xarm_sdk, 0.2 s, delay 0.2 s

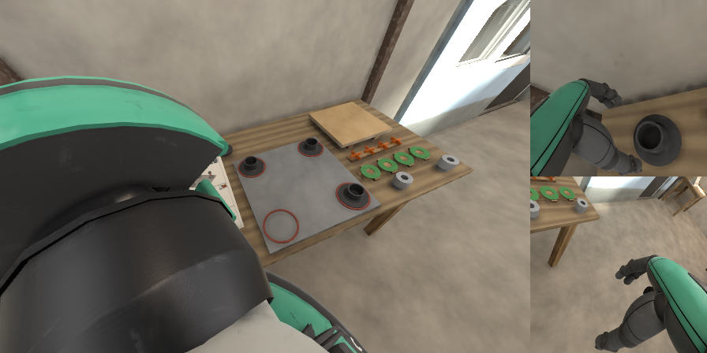R 512 -290 324, 0 0 -100, 98 18 0, 84, tips 15 -3 125, 24 96 126, 6 97 125, -10 40 66, -21 40 59. L 20 866 134, 0 0 -100, 11 -99 0, 84, tips 15 3 125, 23 -96 126, 6 -96 126, -10 -40 66, -21 -40 59. Base. Head 52 48. Camera 74 62 587, 37 53 -77, 79 -61 -5
right.set_servo_cartesian([511.7, -290.3, 324.3, 179.9, 0.0, 100.2])
right.set_gripper_position(748)
right.move_thumb(15.1, -2.8, 124.5)
right.move_index(24.1, 96.5, 125.7)
right.move_middle(5.8, 96.8, 125.5)
right.move_ring(-10.3, 40.0, 66.1)
right.move_little(-21.1, 39.5, 59.3)
left.set_servo_cartesian([20.4, 865.7, 133.8, 180.0, -0.2, 6.3])
left.set_gripper_position(741)
left.move_thumb(15.1, 2.5, 124.7)
left.move_index(23.4, -96.1, 125.7)
left.move_middle(6.2, -96.2, 125.6)
left.move_ring(-10.0, -39.9, 66.2)
left.move_little(-21.0, -39.6, 59.4)
base.move(0.0, 0.0, 0.0)
head.move(52.1, 48.1)

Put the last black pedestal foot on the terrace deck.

right.set_servo_cartesian([511.8, -290.5, 324.2, 179.9, 0.0, 100.2])
right.move_thumb(15.1, -2.9, 124.4)
right.move_index(24.1, 96.7, 125.7)
right.move_middle(5.8, 96.8, 125.3)
right.move_ring(-10.3, 40.1, 65.4)
right.move_little(-20.9, 39.6, 59.3)
left.set_servo_cartesian([20.3, 867.1, 106.2, 180.0, -0.2, 6.3])
left.set_gripper_position(742)
left.move_thumb(15.0, 2.5, 124.7)
left.move_index(23.3, -96.0, 125.8)
left.move_middle(6.2, -96.4, 125.6)
left.move_ring(-10.1, -39.8, 66.1)
left.move_little(-20.8, -39.6, 59.5)
head.move(51.9, 48.0)
